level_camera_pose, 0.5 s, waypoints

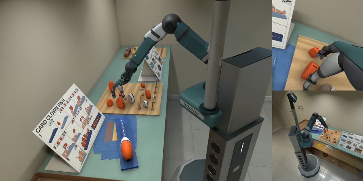R -178 718 1106, 0 98 -22, -81 13 58, 81, tips 15 -2 124, 23 91 125, 6 96 125. Base. Camera 1637, -5 52 85, 100 9 0
R455679527500598478419513558081t500500500i500500500m500500500 B500500500

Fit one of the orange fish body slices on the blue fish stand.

R456690527500598478419513558067t500507500i500495500m500491500
